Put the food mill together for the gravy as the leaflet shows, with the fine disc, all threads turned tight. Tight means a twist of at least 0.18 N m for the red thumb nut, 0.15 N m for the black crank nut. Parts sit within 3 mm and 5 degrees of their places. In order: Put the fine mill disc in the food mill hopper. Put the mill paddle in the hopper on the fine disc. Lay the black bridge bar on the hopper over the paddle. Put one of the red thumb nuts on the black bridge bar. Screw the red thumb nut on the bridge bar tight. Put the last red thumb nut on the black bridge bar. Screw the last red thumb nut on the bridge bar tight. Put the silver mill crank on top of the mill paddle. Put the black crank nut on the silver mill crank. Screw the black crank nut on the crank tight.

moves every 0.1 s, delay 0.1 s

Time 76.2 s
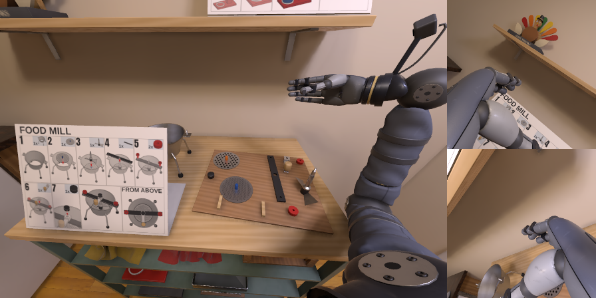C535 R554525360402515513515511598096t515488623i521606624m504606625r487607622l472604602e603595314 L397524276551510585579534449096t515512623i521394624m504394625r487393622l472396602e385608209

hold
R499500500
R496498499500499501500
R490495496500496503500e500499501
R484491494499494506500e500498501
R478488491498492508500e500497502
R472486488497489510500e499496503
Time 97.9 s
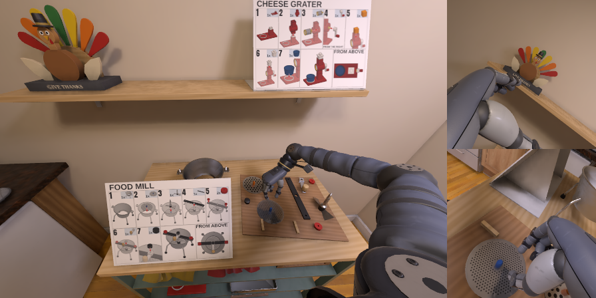C535 R558641359506597475403500476017t515524624i515569625m506543574r490540566l478539560e613570316 L397524276551510585579534449096t515512623i521394624m504394625r487393622l472396602e385608209

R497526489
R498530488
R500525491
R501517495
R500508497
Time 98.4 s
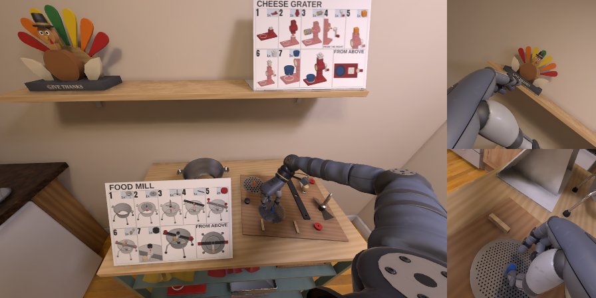C535 R557653354507597475403501476018t515523624i515569625m506543574r490540566l478539560e612573315 L397524276551510585579534449096t515512623i521394624m504394625r487393622l472396602e385608209

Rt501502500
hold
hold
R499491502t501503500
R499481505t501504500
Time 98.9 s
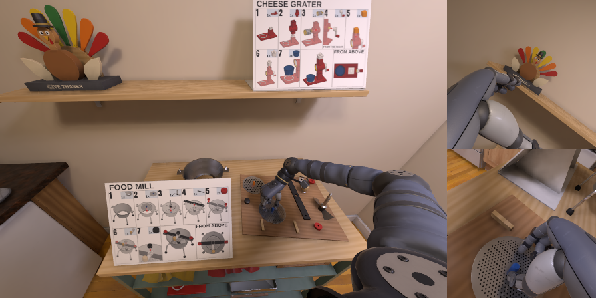C535 R557655354507597475403500476019t515522625i515569625m506543574r490540566l478539560e612574315 L397524276551510585579534449096t515512623i521394624m504394625r487393622l472396602e385608209

R502473510e502489501
R506470512e502487501
R508476511t500500499
R507486507t499499500
R504494504t499498500
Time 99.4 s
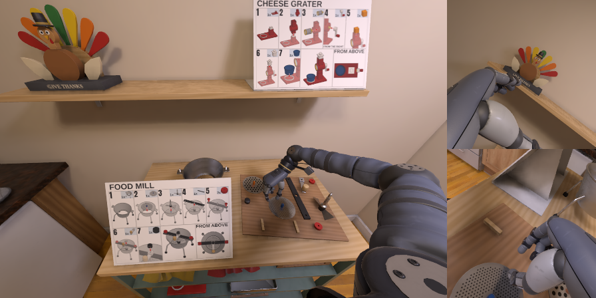C535 R560642359506597475403500476015t516526624i515569625m506543574r490540566l478539560e613569315 L397524276551510585579534449096t515512623i521394624m504394625r487393622l472396602e385608209

hold
hold
hold
R507500502
R516500505
R524500509
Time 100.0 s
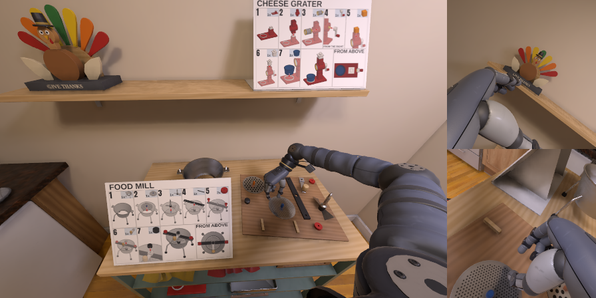C535 R561641360507597475403500476017t515524624i515569625m506543574r490540566l478539560e613569315 L397524276551510585579534449096t515512623i521394624m504394625r487393622l472396602e385608209

R527500510
R521500508
R513500504
R506500501500500500500
hold
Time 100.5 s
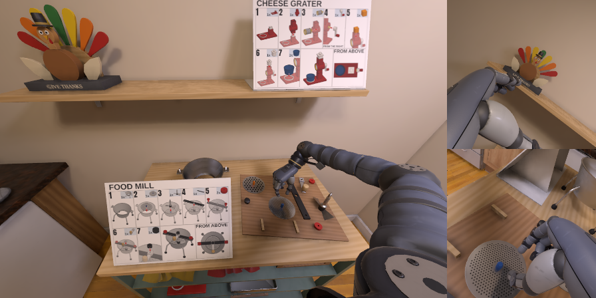C535 R572641364506597475403500476017t515524624i515569625m506543574r490540566l478539560e613569315 L397524276551510585579534449096t515512623i521394624m504394625r487393622l472396602e385608209

R500500500
hold
R499502500
R498508497
R498517493
R498525490
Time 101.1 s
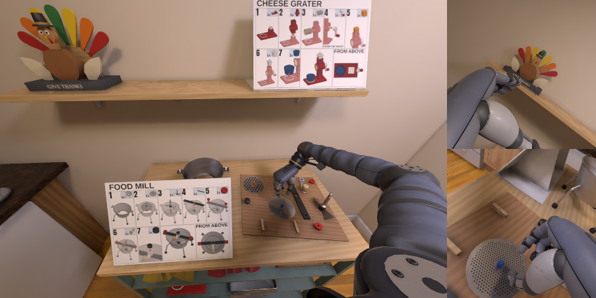C535 R573642363506597475403500476017t515524624i515569625m506543574r490540566l478539560e613570315 L397524276551510585579534449096t515512623i521394624m504394625r487393622l472396602e385608209

R499529489
R500524492
R501516495
R501508498
hold
